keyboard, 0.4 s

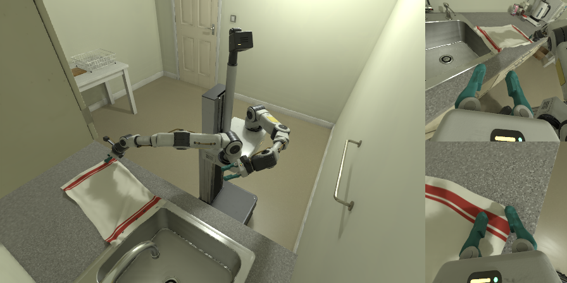R -569 899 879, -72 70 2, 3 0 100, 30. L 82 724 628, -93 35 -13, -16 -4 99, 36. Camera 1837, 2 65 76, 100 -3 0

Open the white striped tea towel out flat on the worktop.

R> d1 f9 w1
